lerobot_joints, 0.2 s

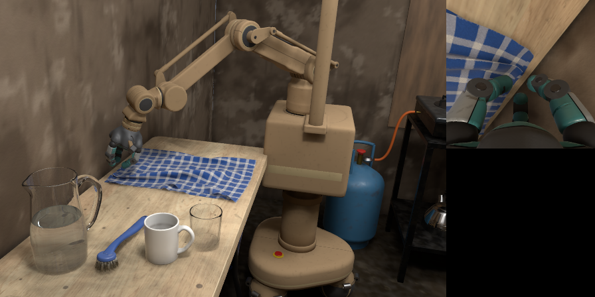R joints -48 68 123 -13 73 46, 587 554 68, 35 8 -93, 93 6 35, 23, tips 0 -24 120, 19 11 121, -17 10 121. Torso joints 64. Camera -14 1713 592, 20 -91 -35, -97 -23 4
{"j1.pos": -48.2, "j2.pos": 68.4, "j3.pos": 123.1, "j4.pos": -12.5, "j5.pos": 73.0, "j6.pos": 46.0, "grip.pos": 17, "thumb_x.pos": 0.0, "thumb_y.pos": -23.7, "thumb_z.pos": 119.7, "index_x.pos": 18.9, "index_y.pos": 10.9, "index_z.pos": 121.0, "middle_x.pos": -17.1, "middle_y.pos": 9.9, "middle_z.pos": 120.8, "t1.pos": 64.5}

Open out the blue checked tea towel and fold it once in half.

{"j1.pos": -48.0, "j2.pos": 68.6, "j3.pos": 122.9, "j4.pos": -11.9, "j5.pos": 73.4, "j6.pos": 41.4, "grip.pos": 36, "thumb_x.pos": 0.0, "thumb_y.pos": -35.8, "thumb_z.pos": 119.7, "index_x.pos": 30.9, "index_y.pos": 17.9, "index_z.pos": 120.0, "middle_x.pos": -31.7, "middle_y.pos": 18.4, "middle_z.pos": 120.4, "t1.pos": 64.5}
